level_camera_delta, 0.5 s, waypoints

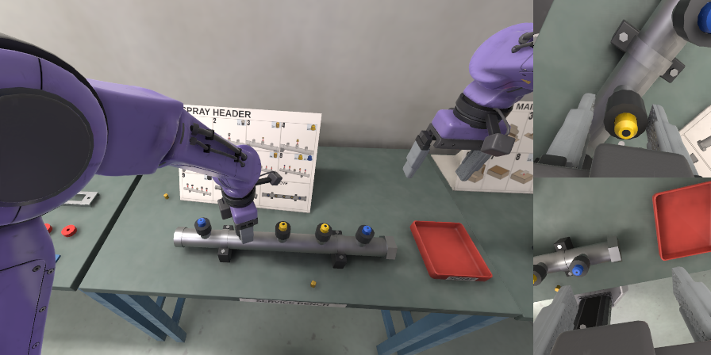R 338 340 346, 0 100 0, 100 0 -8, 94. L -58 518 328, 0 100 1, -35 -1 94, 52. Base. Head 5 46. Camera 628, 0 72 69, 100 0 0

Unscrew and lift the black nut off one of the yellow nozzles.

R499501501500500500500 L498501500499500500500 B500500501
